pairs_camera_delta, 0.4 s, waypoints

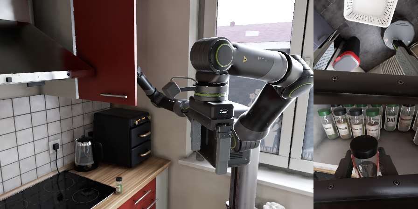R -325 -156 1519, -93 20 31, 27 -19 94, 41. L 107 108 506, 0 98 19, -25 -19 95, 110. Camera 1713, 0 -98 -19

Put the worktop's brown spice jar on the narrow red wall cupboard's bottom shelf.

R: position x=-69 y=-2 z=+20 rotation rx=+0.0 ry=+0.0 rz=+0.1 grip=-10 | L: position x=-2 y=+0 z=+0
